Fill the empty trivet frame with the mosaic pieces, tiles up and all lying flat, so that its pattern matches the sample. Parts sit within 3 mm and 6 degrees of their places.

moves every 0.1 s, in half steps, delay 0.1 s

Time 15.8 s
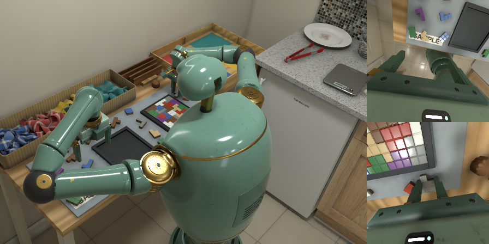C542 R514798636502600501422501563031e580725614 L442746484499600500567501574110e420711419

R501492499500500500497
R501486499501500501497
R500480500500500500497
R496472493500504500500
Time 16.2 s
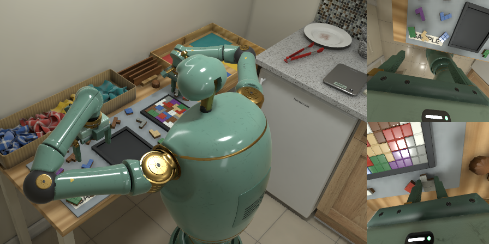C542 R514796636501600501422500563031e581725614 L442746484499600500567501574110e420711419

R490466480500508500497
R482464459500516500497
R472464442500522500497
R464472427500528500497
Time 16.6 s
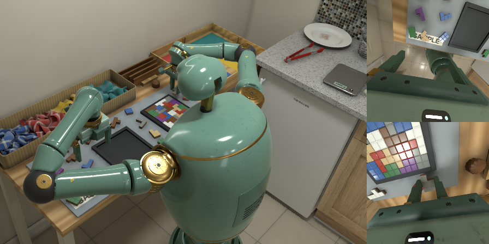C542 R510789628501600501429500571031e580722614 L442746484499600500567501574110e420711419

R463480417500534500497
R461486411500536500500
R461492411500536500497
R461498411497536500497e453498499
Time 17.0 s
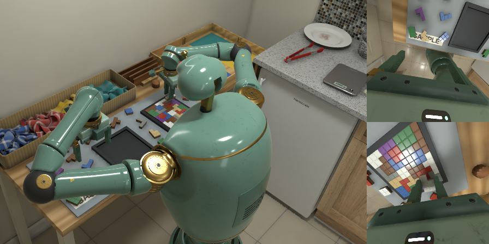C542 R502785610502600501449500586031e573721614 L442746484499600500567501574110e420711419

R460498410497536500497
R457496410499536501497
R457498410500536500500
R457500410500536500500
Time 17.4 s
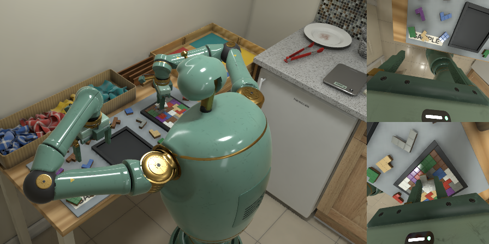C542 R493785591502600500473500596031e561722613 L442746484499600500567501574110e420711419

R458502411500536500500
R458502411499536501500
R460500410499536501500
R460500410500536503497
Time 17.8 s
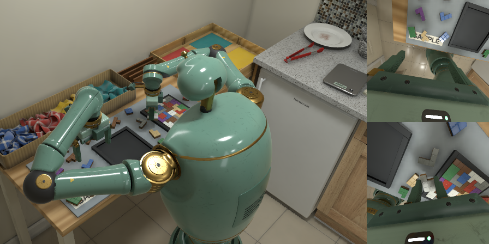C542 R485786575502600499496501600031e549724611 L442746484498600500567501574110e420711419

R460500410500536500500
R461500411500536500500
R462500410499536501500
R462502410500536503500
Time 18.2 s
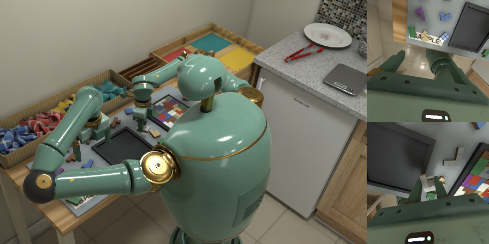C542 R476786556502600499522500597031e534727603 L441746484499600500567501574110e420711419

R460502410500536500497
R457502407500536500500
R457504410499536501500
R461508414500534503500
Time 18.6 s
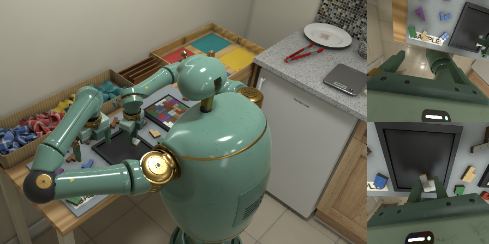C542 R467787537502600499547500588031e519730591 L441746484499600500567501574110e420711419

R463512423500532503497
R468514435499526501500
R476514449500520500500
R486516469500512500500
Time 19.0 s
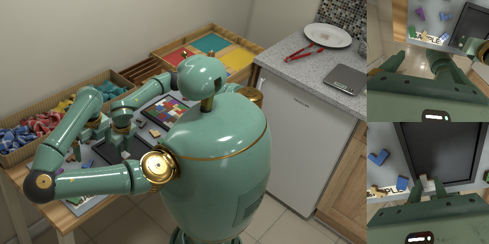C542 R460789522501600498565500576031e508734578 L441746484499600500567501574110e420711419

R495518488
R499516499e501520499
R503512500
R501506499
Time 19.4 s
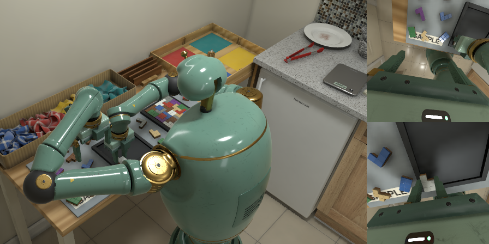C542 R459793519501600498567500574031e506737574 L442746484499600500567501574110e420711419

R501502499501500501500
hold
hold
hold
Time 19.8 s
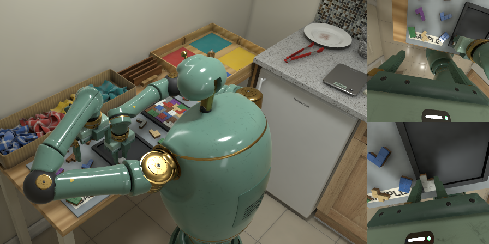C542 R459793519501600499567500574031e506738574 L442746484499600500567501574110e420712419

R501500501
R501502501497502500500
R501506501
R501508501
R501508499
